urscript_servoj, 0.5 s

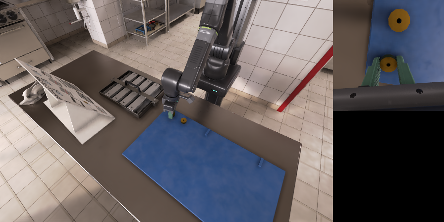R joints -4 41 95 0 44 -101, 524 -36 901, 0 0 -100, 97 25 0, 28. Torso joints 480. Base. Camera 923 223 1510, -51 -37 -78, -57 82 -2
servoj([-0.0647, 0.7151, 1.6547, -0.0037, 0.7692, -1.7549])
rq_move(189)
set_torso([0.480])
set_base([0.000, 0.000, 0.0000])

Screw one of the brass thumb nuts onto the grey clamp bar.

servoj([-0.0674, 0.6751, 1.6435, -0.0052, 0.8203, -1.7517])
rq_move(255)
set_base([0.000, 0.000, -0.0005])
